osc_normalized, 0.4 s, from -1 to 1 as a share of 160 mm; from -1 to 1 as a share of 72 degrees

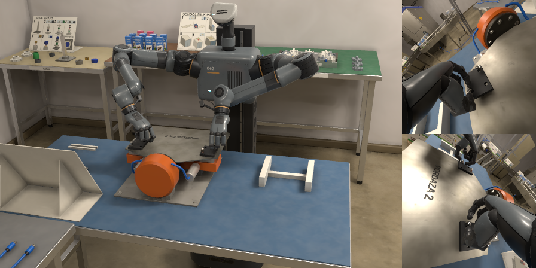R 534 -255 121, -2 -1 -100, 46 89 -2, 8, tips 17 28 107, 25 63 109, 6 43 74, -13 40 67. L 527 58 123, 1 0 -100, -99 -13 -1, 9, tips 17 -29 108, 25 -64 109, 6 -44 75, -13 -40 66. Base. Camera 2228 515 990, -87 -27 -41, -28 96 -3

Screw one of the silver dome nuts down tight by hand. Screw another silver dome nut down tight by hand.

[0.001, 0.000, -0.041, 0.000, 0.000, 0.000, 0.94, 0.000, 0.013, 0.005, -0.005, -0.035, 0.000, 0.000, 0.000, 0.000, 0.000, 0.000, 0.000, 0.002, -0.001, -0.045, 0.000, 0.000, 0.000, 0.98, 0.000, -0.018, -0.001, -0.005, 0.051, 0.000, 0.000, 0.000, 0.000, 0.000, 0.000, 0.000, 0.000, 0.000, 0.000]
